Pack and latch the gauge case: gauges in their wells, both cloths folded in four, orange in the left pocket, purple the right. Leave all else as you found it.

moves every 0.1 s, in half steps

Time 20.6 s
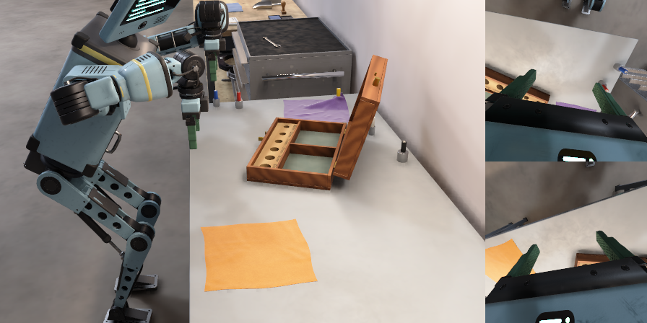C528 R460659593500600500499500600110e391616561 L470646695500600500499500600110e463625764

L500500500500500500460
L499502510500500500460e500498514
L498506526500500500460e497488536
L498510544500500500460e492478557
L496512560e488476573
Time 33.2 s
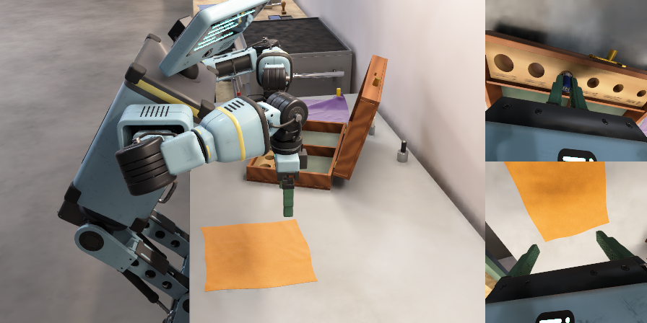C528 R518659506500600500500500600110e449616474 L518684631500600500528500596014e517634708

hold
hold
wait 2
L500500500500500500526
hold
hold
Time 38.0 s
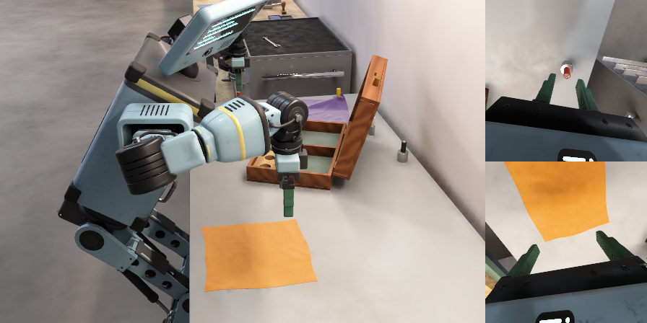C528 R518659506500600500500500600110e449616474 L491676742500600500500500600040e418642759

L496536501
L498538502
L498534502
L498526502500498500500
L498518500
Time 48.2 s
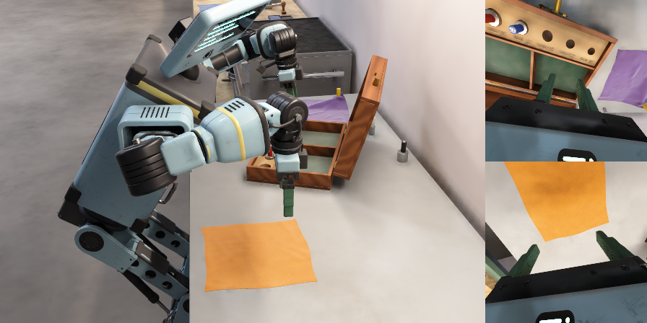C528 R518659506500600500500500600110e449617474 L537662658517598497521500598040e504630730

L544500577497496490500
L544500577497494490500e457510548
L544500577499496490500
L546498577499496490500
L548500575497496490500
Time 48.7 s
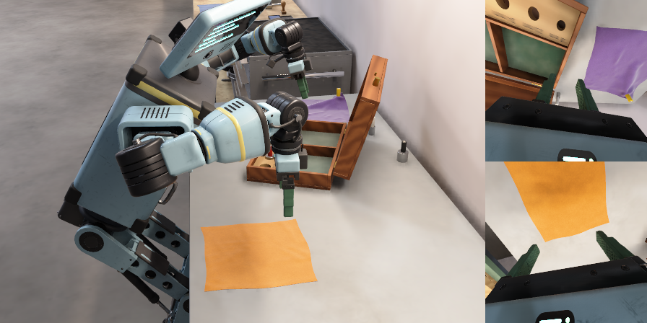C528 R518659506500600500500500600110e449617474 L550662681527596496517500599040e493634742

L550502572498494488500
L557504567498494488500
L562506561498496488500
L569510556498496488500e491506507
L573514553500496488500
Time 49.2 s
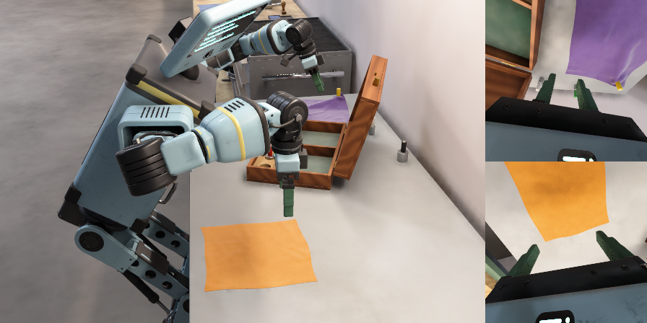C528 R518659506500600500500500600110e449617474 L566663698538592495513500599040e488637746

L577516543500496488500
L580520532499496490500
L584522522499498490500
L585522514500498488500
L585524512498496488500e534504471
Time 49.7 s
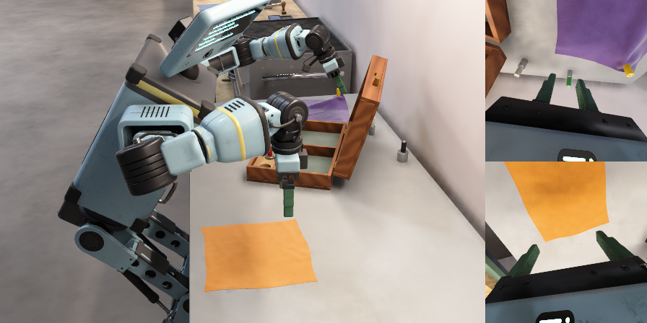C528 R518659506500600500500500600110e449617474 L588669706547588495510500599040e494641742

L585524512497496490500e537506465
L578520509499498490500e538510463
L568518504499498490500e533508464
L550516503
L536510503499498494500
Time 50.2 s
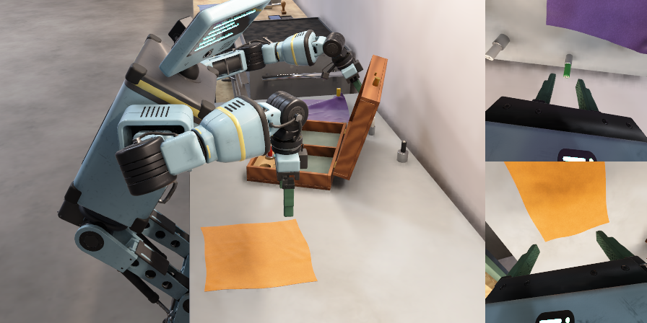C528 R518659506500600500500500600110e449616474 L606674709553585495508500600040e504642733

L518504501
L506500499500500498500
hold
hold
L502510498
L508520499
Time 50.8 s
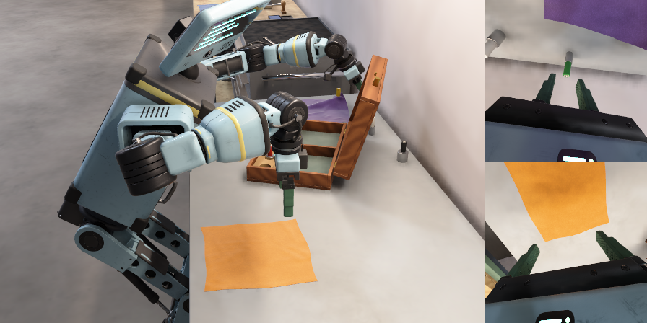C528 R518659506500600500500500600110e449616474 L608676709554584496508500600040e505643731

L512528498
L517530496
L516534498
L514532500
L510524499
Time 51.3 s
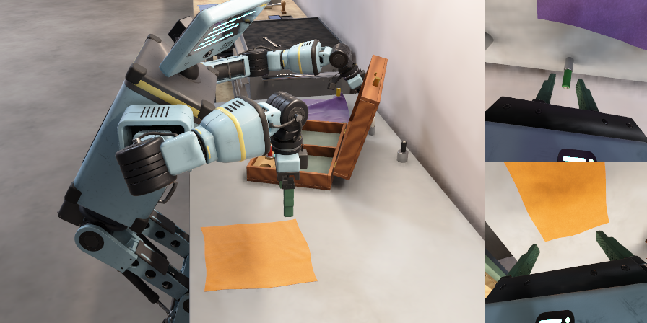C528 R518659506500600500500500600110e449616474 L612684709554584495508500600040e507647728

L506516499
L504508501
L502502500
hold
L500500500500500500460
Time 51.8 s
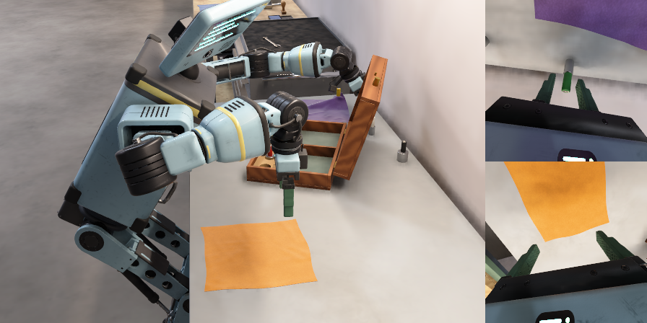C528 R518659506500600500500500600110e449616474 L612686709554584495508500600038e508648727

hold
hold
hold
hold
hold
L498482500
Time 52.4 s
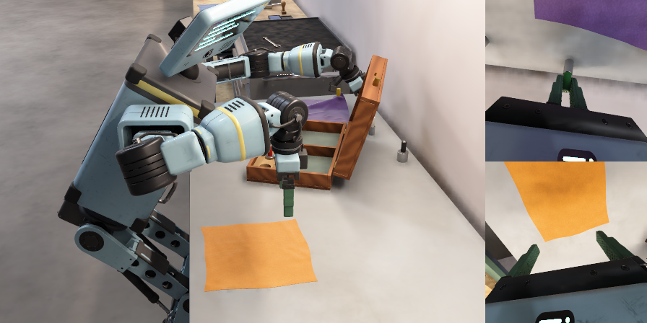C528 R518659506500600500500500600110e449616474 L612686709554584496508500600014e508648727

L494460499
L492438499
L486430498502500500500e495464507
L471428492502504498500
L454438483500510500500
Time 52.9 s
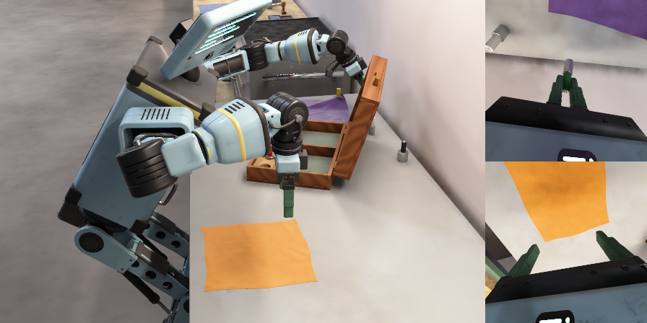C528 R518659506500600500500500600110e449618474 L609671708554584496509499600014e506641730

L439452473498520500500
L426478465500526500500
L419492460500528500500
L417498460500528502500e453504544
L415500462500528502500e454502540
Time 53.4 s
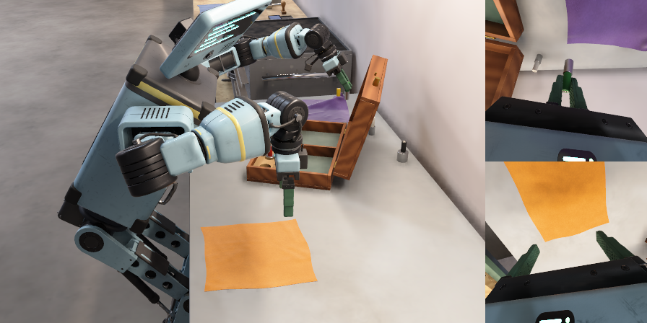C528 R518659506500600500500500600110e449617474 L589664699553584484530499595014e495640741

L415500460500530502500e457504536
L416500462500528502500e459502531
L415498462500528502500
L415496462498528500500
L415504462498528502500
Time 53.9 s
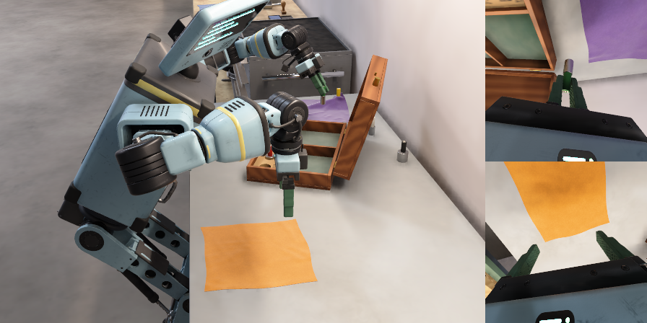C528 R518659506500600500500500600110e449616474 L564664687546583470556499583014e483641750

L413498461500528502500
L411498461500530502500
L413498461500528500500
L415500462500528500500
L418504464500528502500
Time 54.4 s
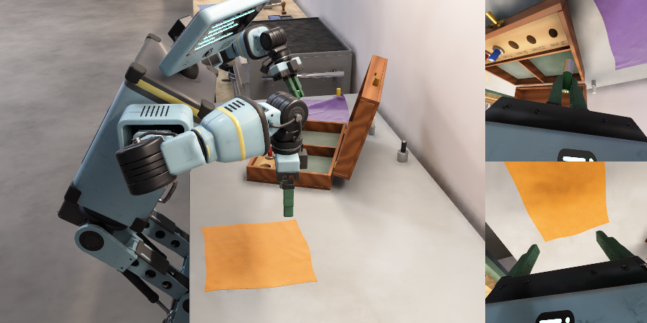C528 R518659506500600500500500600110e449616474 L543663678538584461574499568014e474642755

L424516467500526502500
L451538477498516500500
L479554489e481508507
L494550497500502502500
L500534498
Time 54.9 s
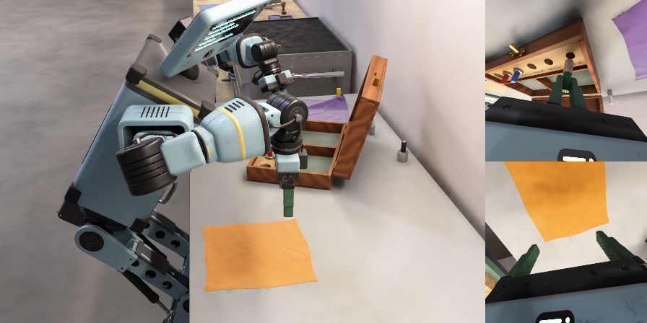C528 R518659506500600500500500600110e449617474 L532674673532584456582500558014e469644757

L500518498
L500506500
hold
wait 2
L502504500
L506508499
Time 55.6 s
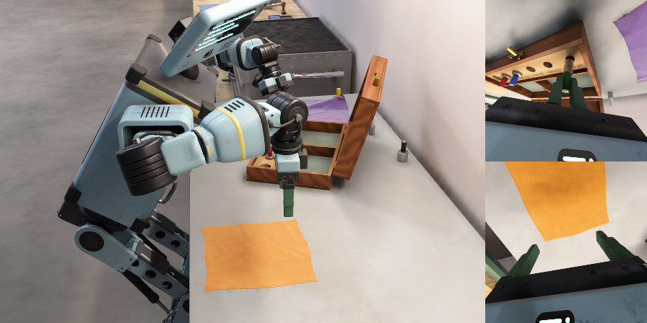C528 R518659506500600500500500600110e449617474 L532676673532584456582499558014e469645757

L504510499
L502510500
L500510500
L500510500
L500510500
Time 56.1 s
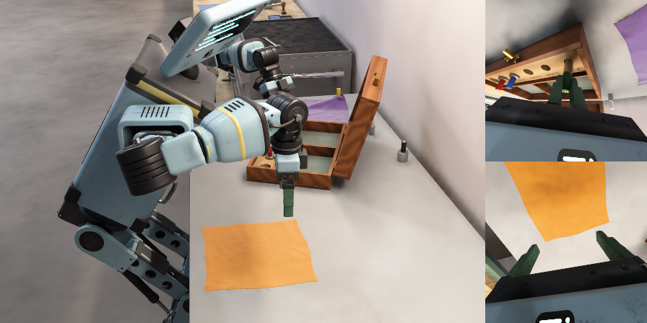C528 R518659506500600500500500600110e449617474 L533678673532584456582499558014e469646757

L500508500
L498508500
L498510500
L500510500
L500510500
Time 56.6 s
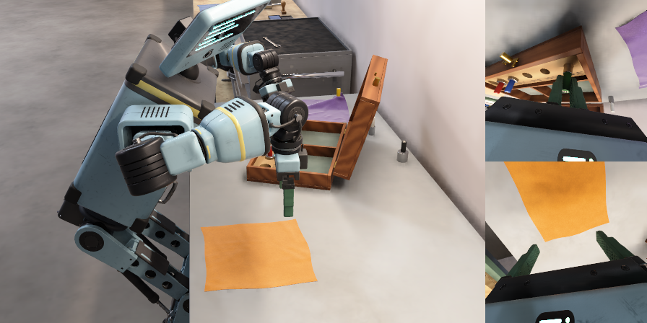C528 R518659506500600500500500600110e449617474 L533681672532584456582499558014e469646757

L500510500
L500510500
L500510500
L500510502
L500510502
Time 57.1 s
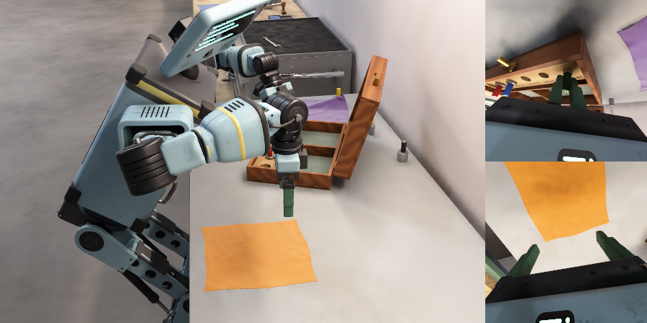C528 R518659506500600500500500600110e449617474 L533684672532584456582500558014e468647757

L500500500500500500500
hold
hold
hold
hold
hold
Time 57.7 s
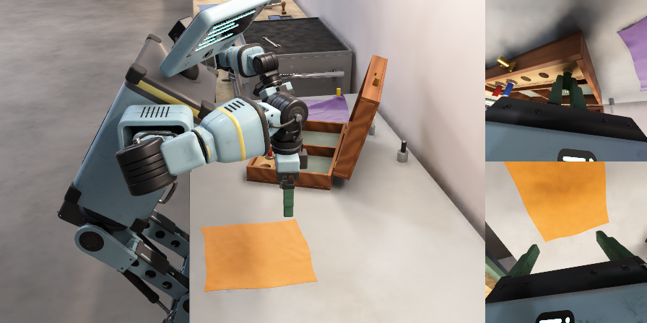C528 R518659506500600500500500600110e449617474 L533684672532584456582499558014e468647757

L500500500500500500521
hold
hold
L502500502
hold
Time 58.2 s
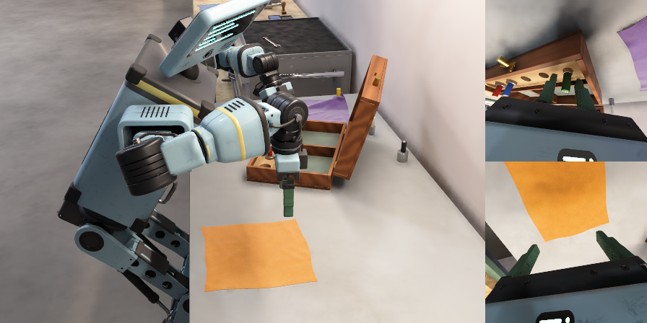C528 R518659506500600500500500600110e449617474 L533684672532584456582499558035e468647757

L500500500
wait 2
L500498500
L500482500
L500464500
L504446501
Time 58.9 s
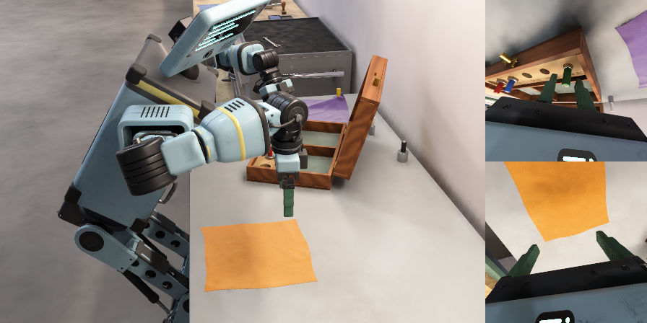C528 R518659506500600500500500600110e449617474 L533680673532584456582499558035e469646757

L514438504500500500495
L537450513498504500500
L561468525496506499500
L574486531494506497500
L578496533495506495500
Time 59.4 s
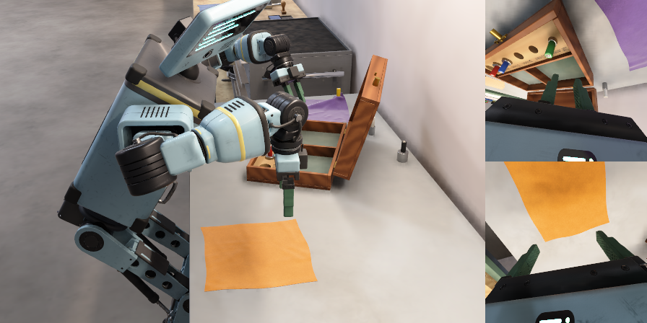C528 R518659506500600500500500600110e449617474 L544669677531582452584500555030e474645755

L578500533495504495500e526502488
L578502533494504497500e531500484
L578502533496506497500
L580502533497506495500
L581506528495506495500
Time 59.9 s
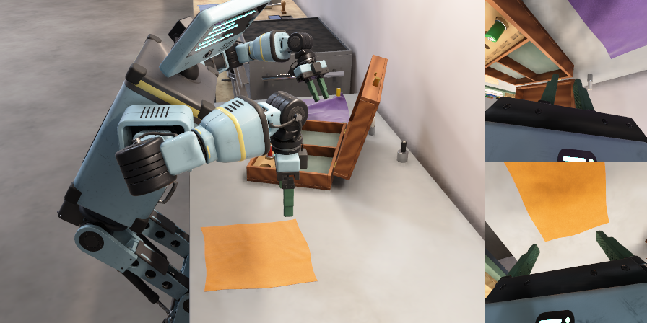C528 R518659506500600500500500600110e449617474 L566669687531579447587500550030e483646750

L582508522495506495500
L583514512495506495500
L581520499493506495500e557508453
L577528487491508495500e556510449
L572534476493508495500
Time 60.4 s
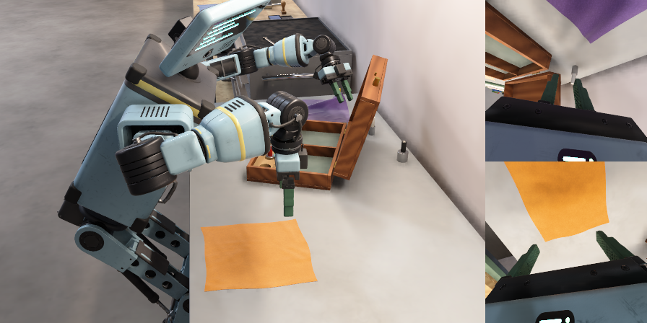C528 R518659506500600500500500600110e449616474 L588673689529574439590500544030e498649738

L561536470492508497500
L553530469492506497500
L538522477496504497500
L527514484498504498500
L513506492
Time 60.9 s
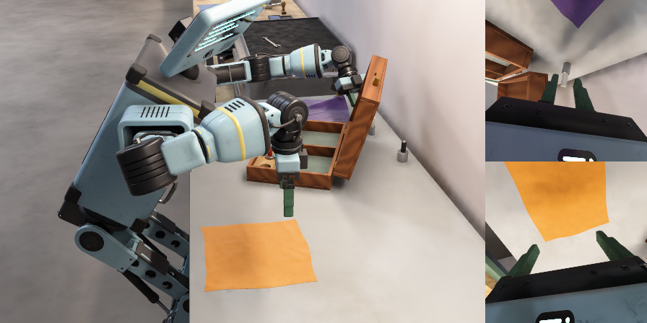C528 R518659506500600500500500600110e449617474 L600680683527570433593500538030e509652725

hold
L500502502
hold
L502502498
L503502492
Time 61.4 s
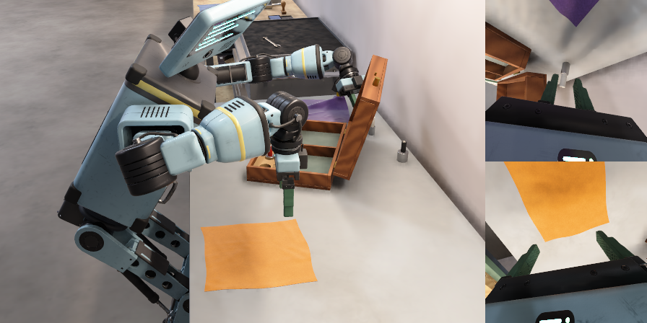C528 R518659506500600500500500600110e449617474 L601681682527570434593500538030e510652724

L506504485
L508508475
L510510469
L513512465
L513514463500498498500
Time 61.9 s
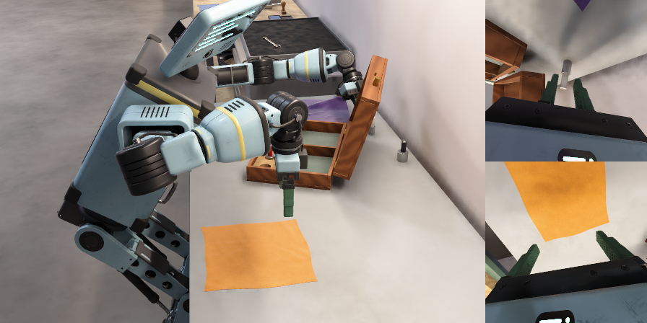C528 R518659506500600500500500600110e449617474 L603683675527570433593500538030e512653719

L513512465
L510510471
L509506479
L506506487
L503502492
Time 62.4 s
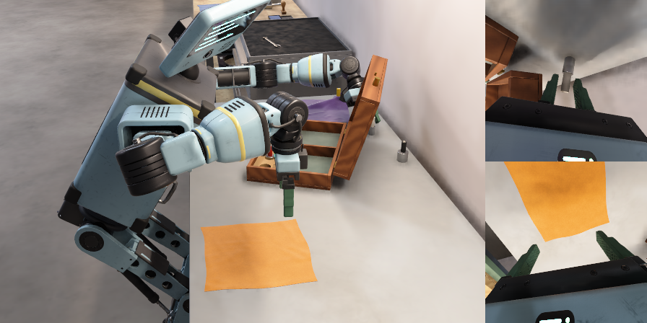C528 R518659506500600500500500600110e449617474 L606686669528570434592499538030e515655715

hold
hold
L500500500500500500470
hold
hold
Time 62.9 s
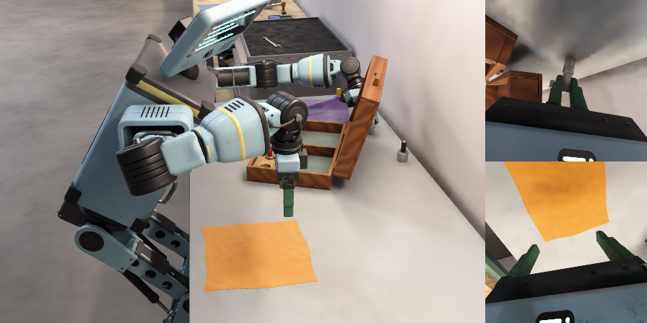C528 R518659506500600500500500600110e449617474 L606686668528570434592499538014e515655715

hold
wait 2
L497484510e497486508
L493470523498500502500e494480517
L487458538
L479460550
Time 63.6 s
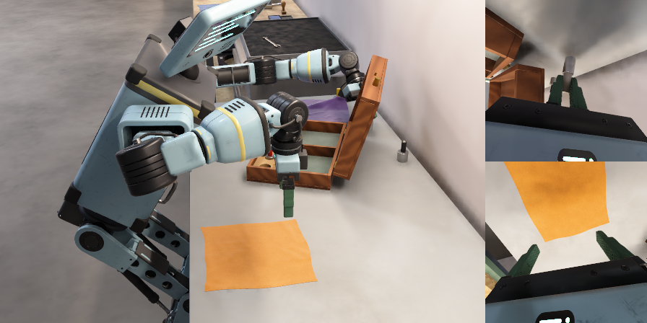C528 R518659506500600500500500600110e449617474 L604681673527569433592501538014e513652718

L476448559
L471454563
L462452557
L450454541
L436464511500498500500
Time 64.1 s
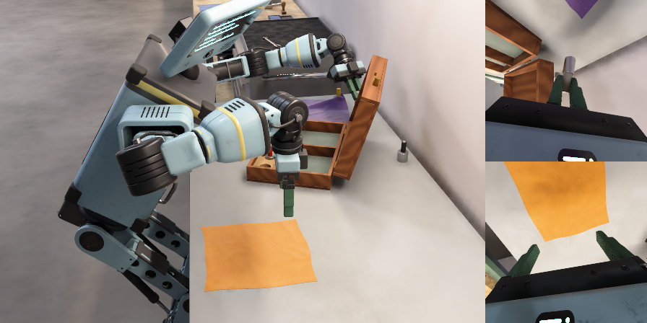C528 R518659506500600500500500600110e449617474 L596669687528569433592500539014e505648731

L426478481500498500500e443498563
L422484465500498500500
L423484461500498500500
L423488459500498502500
L425488459498498502500
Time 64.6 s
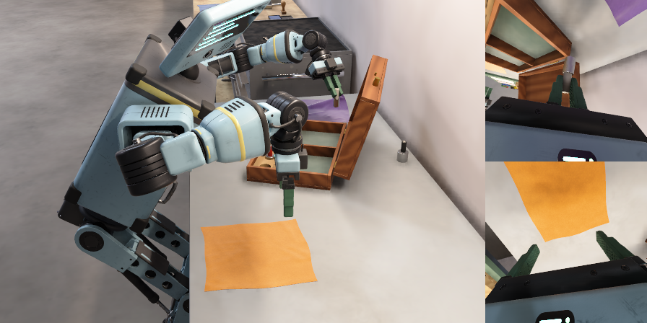C528 R518659506500600500500500600110e449617474 L574663679530570435591500542014e491648745

L427488459498496500500
L427486459e466488524
L425486459500498500500e469486520
L423488459500498502500e471488518
L423488459500496502500
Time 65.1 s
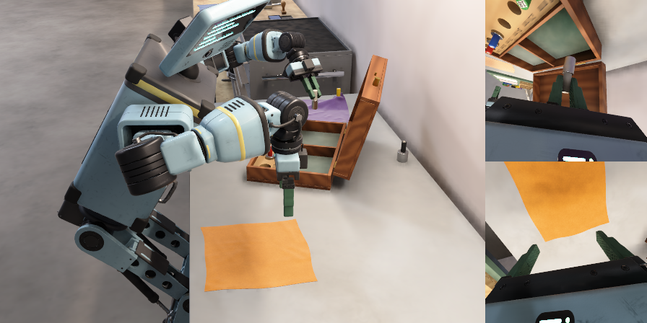C528 R518659506500600500500500600110e449617474 L554660668532569435590500544014e481645751

L425488459
L427488461500498500500
L428498464500498500500
L439524475
L453552487498498500500
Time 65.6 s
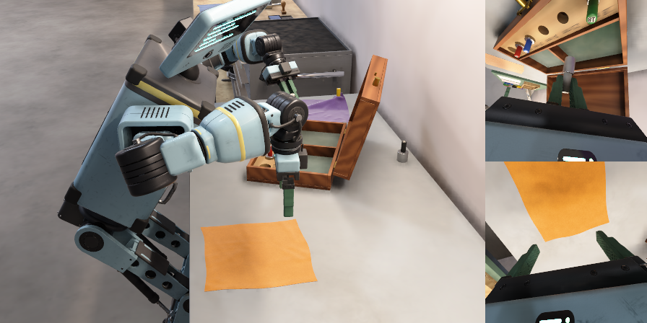C528 R518659506500600500500500600110e449617474 L535660658534569437588500547014e476644754

L468566498
L479562503
L487548504
L492532503
L496516501
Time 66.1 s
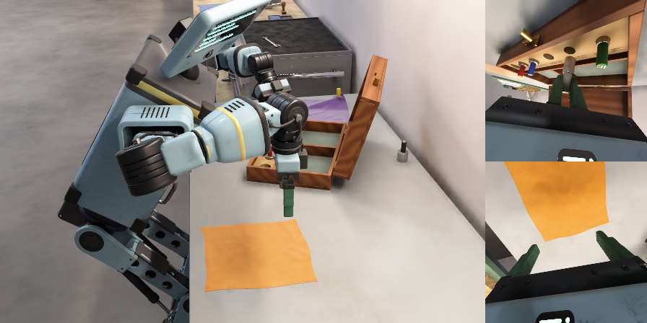C528 R518659506500600500500500600110e449617474 L529674658534569436588500548014e469648757

L498506500
hold
hold
hold
L496502499
L494506501
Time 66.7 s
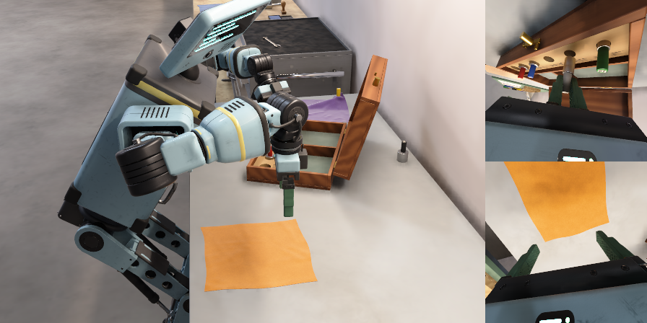C528 R518659506500600500500500600110e449617474 L529675658534569436588500548014e469649757

L496510501
L498510500
L500510500
L500510500
L500510500
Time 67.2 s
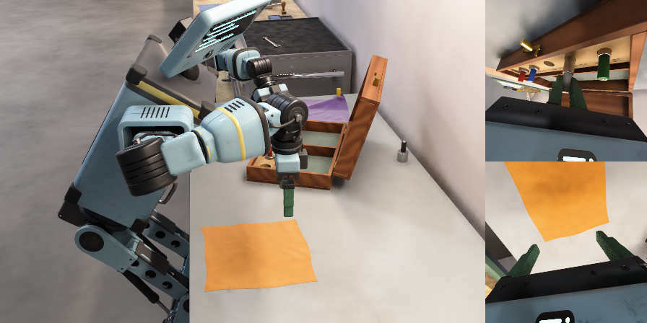C528 R518659506500600500500500600110e449617474 L528678658534569436588500548014e468649757

L500510500e500496498
L500510500
L500510500
L500510500
L500510502
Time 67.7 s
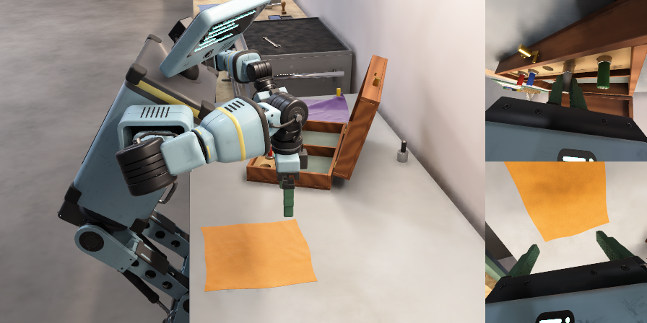C528 R518659506500600500500500600110e449617474 L528681658534569436588500548014e468649757

L500510502
L500510500
L500510500
L500510500
L500508500
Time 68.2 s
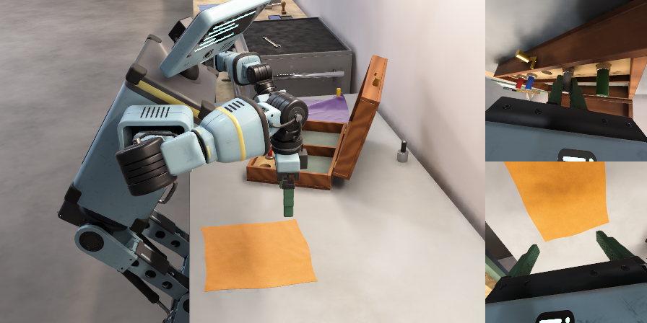C528 R518659506500600500500500600110e449617474 L528683658534569436588500548014e467650757

L500500500
hold
hold
hold
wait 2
L500500500500500500521
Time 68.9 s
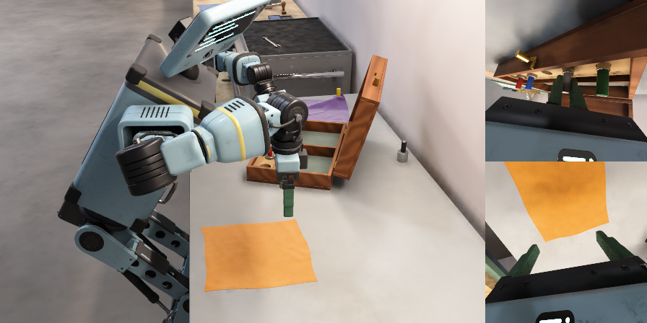C528 R518659506500600500500500600110e449617474 L528683658534569436588500548014e467650757

hold
hold
hold
hold
hold
L500482500
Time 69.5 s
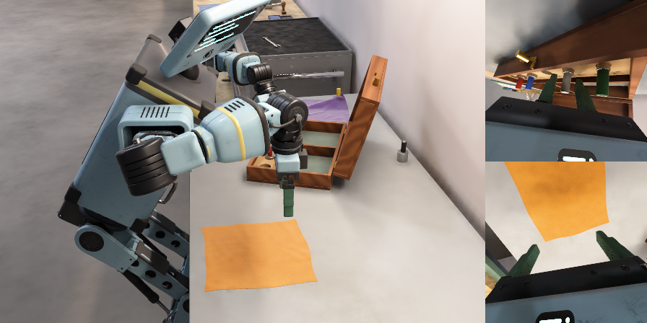C528 R518659506500600500500500600110e449617474 L528683658534569436588500548035e467650757

L500462500
L500444502502502500500
L505436507502500500505
L515444522504490503500
L527458540503482505500
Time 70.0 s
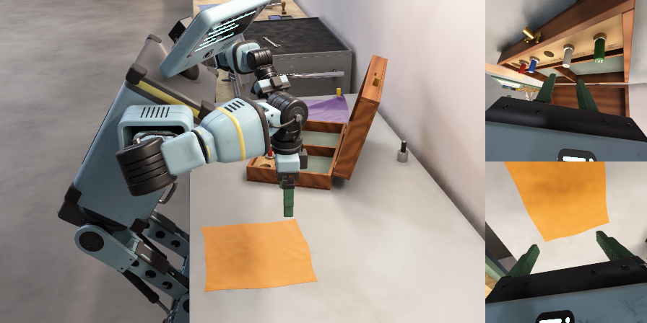C528 R518659506500600500500500600110e449617474 L530670660536570438587500550040e469646757

L535476553505476507500
L542488560505472507500
L543496565505470507500
L543496567505470507500
L543496567507470507500
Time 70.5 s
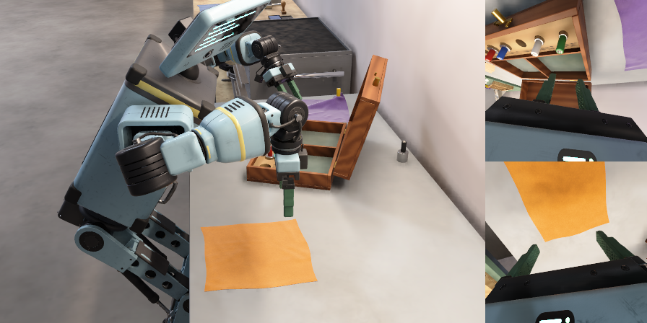C528 R518659506500600500500500600110e449617474 L540666677545575452571503570040e466645758

L543496567507470507500
L543494565507470507500e504490499
L543494567505470507500
L541496566505470507500
L539500564507470507500
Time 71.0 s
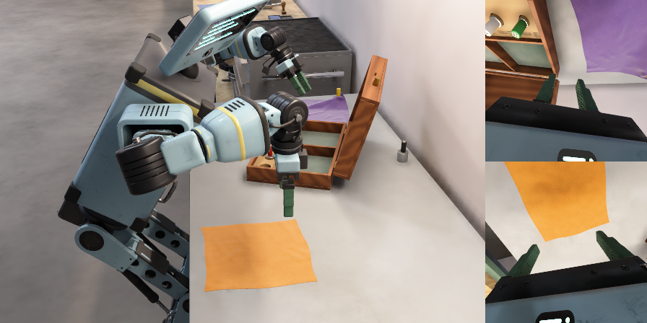C528 R518659506500600500500500600110e449616474 L551664695550581469549503587040e467643758

L541498564507470507500
L543502565507470507500
L543506565505470507500
L545508565503470506500
L545512565503470506500e523496491
